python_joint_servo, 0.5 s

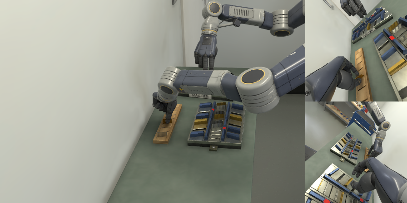R joints 43 59 -63 75 85 -87 -62, 517 -168 103, 0 0 -100, 9 100 0, 16, tips 15 31 125, 24 62 125, 6 62 125, -10 40 66, -22 39 60. L joints 27 70 -88 52 106 -48 -64, 633 87 34, 15 -3 -99, -29 95 -8, 2, tips 15 -35 125, 16 -59 126, 7 -44 74, -10 -40 66, -21 -39 59. Torso joints 646. Base. Camera 305 1344 759, 26 -85 -45, -97 -25 -8
right.servo_j([0.748, 1.035, -1.102, 1.312, 1.490, -1.521, -1.078])
right.gripper.move(0.016)
right.move_thumb(0.015, 0.031, 0.125)
right.move_index(0.024, 0.062, 0.125)
right.move_middle(0.006, 0.062, 0.125)
right.move_ring(-0.010, 0.040, 0.066)
right.move_little(-0.022, 0.039, 0.060)
left.servo_j([0.471, 1.224, -1.543, 0.909, 1.847, -0.840, -1.120])
left.gripper.move(0.002)
left.move_thumb(0.015, -0.035, 0.125)
left.move_index(0.016, -0.059, 0.126)
left.move_middle(0.007, -0.044, 0.074)
left.move_ring(-0.010, -0.040, 0.066)
left.move_little(-0.021, -0.039, 0.059)
torso.move(0.646)
base.move(0.000, 0.000, 0.000)

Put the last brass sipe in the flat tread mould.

right.move_index(0.024, 0.061, 0.125)
right.move_middle(0.006, 0.061, 0.126)
right.move_little(-0.021, 0.039, 0.060)
left.servo_j([0.471, 1.216, -1.543, 0.907, 1.844, -0.836, -1.126])
left.gripper.move(0.000)
left.move_thumb(0.015, -0.041, 0.125)
left.move_index(0.016, -0.053, 0.126)
left.move_middle(0.007, -0.043, 0.074)
left.move_little(-0.021, -0.040, 0.059)
